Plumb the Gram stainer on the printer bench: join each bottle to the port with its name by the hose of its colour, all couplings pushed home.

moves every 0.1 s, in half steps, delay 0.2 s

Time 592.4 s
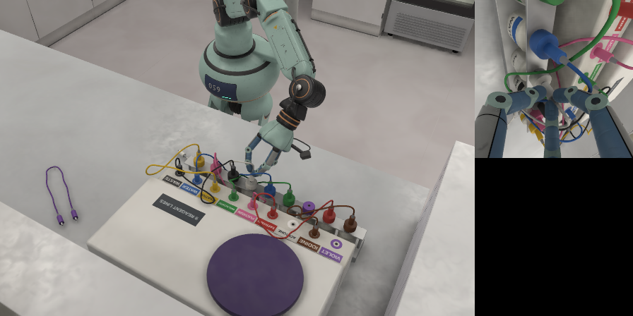C545 R511722461447577463437436457009t500480646i509502644m491502644e518649562

R499502499
R497502497
R497504497
R497506497
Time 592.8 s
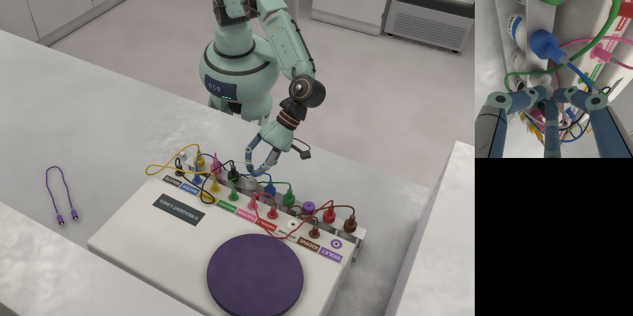C545 R511722461447577463437436457009t500480646i509502644m491502644e518649562

R499510499
R499512499
R499514499
R499514499
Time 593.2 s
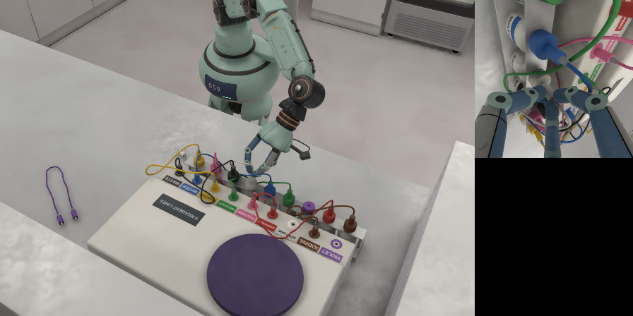C545 R511723460447577463437436457009t500480646i509503644m491502644e517650562

R499516499m509497496
R499518496
R499518496
R499516499
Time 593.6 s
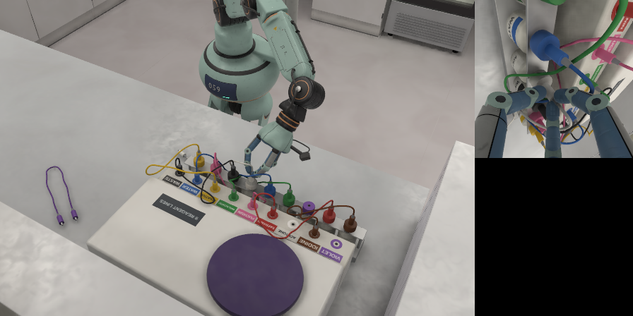C545 R511724460447577463437436457010t500480646i509504644m491504644e518650562

R499518499m510496495
R499518499i489495494m508496496
R499518499
hold
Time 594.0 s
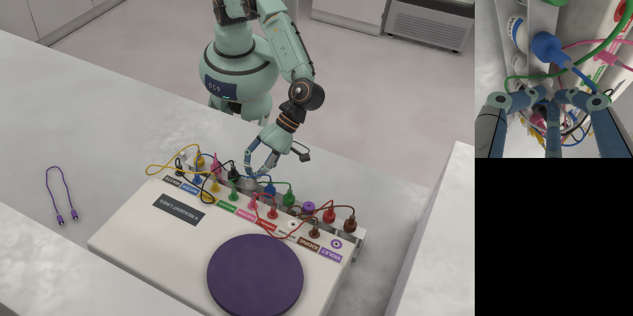C545 R511725460447576463437435457011t500480646i508505644m491505644e518651562

hold
R497510497
R497502497
R497498497
R499496499
R499494499
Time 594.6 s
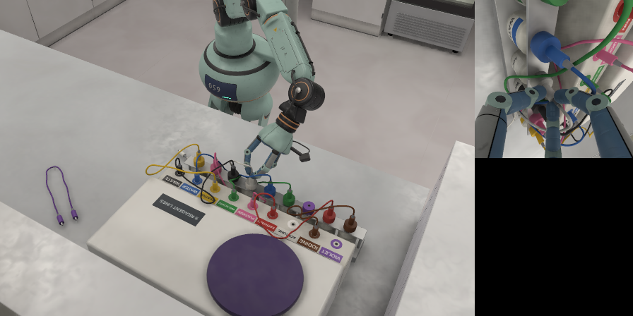C545 R511724460447577463437436457010t500480646i508504644m490504644e518651562

R500492500m509498496
Ri490498495
Ri491498495m508499497
hold
